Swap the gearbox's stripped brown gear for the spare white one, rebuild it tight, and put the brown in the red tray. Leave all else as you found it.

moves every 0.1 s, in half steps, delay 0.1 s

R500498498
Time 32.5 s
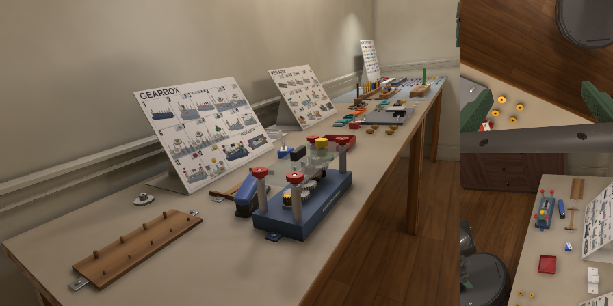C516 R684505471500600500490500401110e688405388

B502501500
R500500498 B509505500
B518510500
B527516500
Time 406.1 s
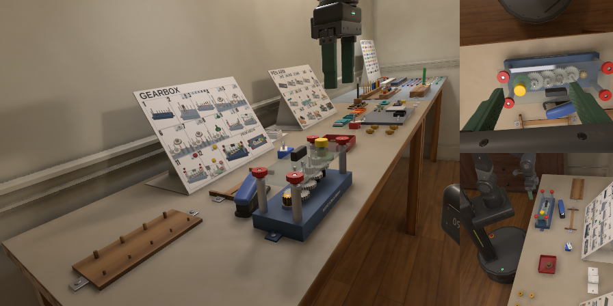C516 R555513383500600500438500422080e603401325

hold
hold
hold
hold
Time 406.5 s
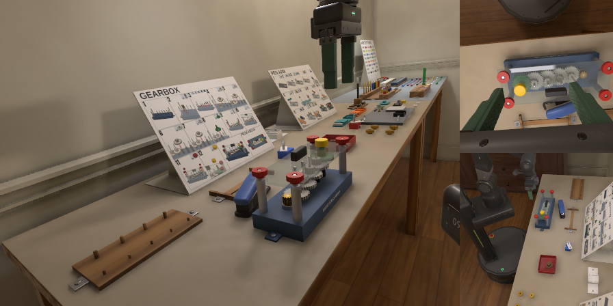C516 R555513383500600500438500422080e603401325

hold
hold
hold
hold
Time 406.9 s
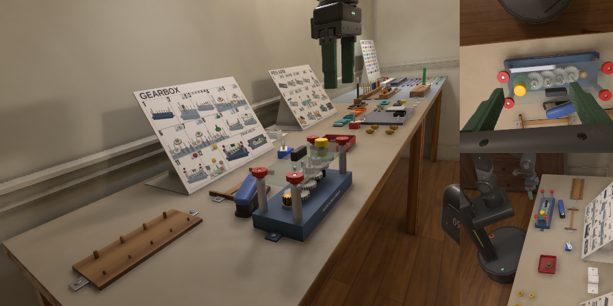C516 R555513383500600500438500422080e603401325

done
